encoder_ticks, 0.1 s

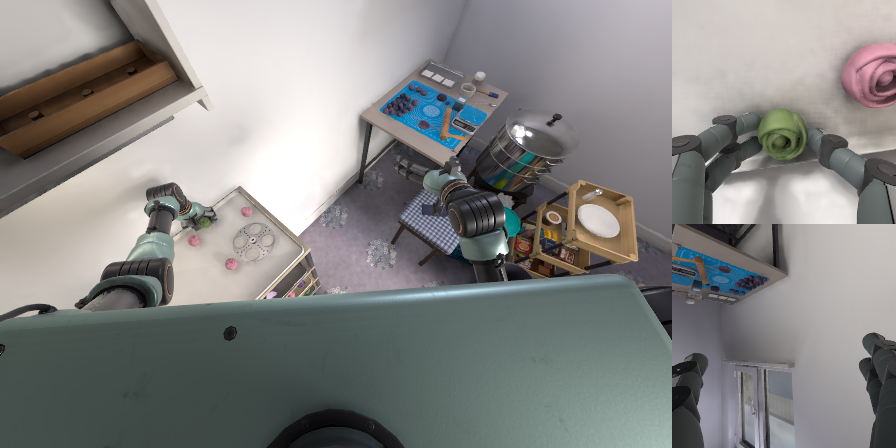R joints -18 19 140 3 -56 -73, 500 -269 1199, 91 0 -42, 0 100 0, 126, tips 0 -75 146, 12 74 147, -12 74 147. L joints 26 24 46 20 -66 -77, 539 483 873, 14 8 -99, -48 88 0, 36, tips 0 27 145, 12 -27 146, -12 -26 146. Torso joints 918. Base. Camera 114 -4 1658, 43 -3 -90, -7 -100 0
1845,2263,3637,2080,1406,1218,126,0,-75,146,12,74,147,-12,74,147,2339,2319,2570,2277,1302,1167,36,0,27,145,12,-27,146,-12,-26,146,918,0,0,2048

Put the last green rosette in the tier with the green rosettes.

1845,2262,3637,2080,1406,1218,126,0,-75,146,12,74,147,-12,74,147,2339,2318,2568,2275,1303,1167,18,0,16,142,12,-19,145,-12,-18,145,918,0,0,2048
